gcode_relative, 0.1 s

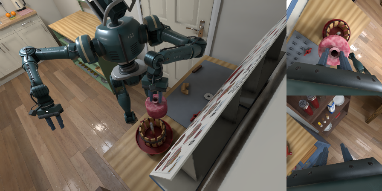R 408 -469 1060, 49 -6 -87, -13 -99 0, 40. L 491 72 1132, 16 -12 -98, -58 -81 0, 34. Base. Camera 924 -15 1701, -64 5 -76, 26 95 -16

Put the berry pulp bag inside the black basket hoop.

T2 G91 G1 X8.7 Y-8.3 Z0.9 A0.0 B0.0 C0.0 S0.0
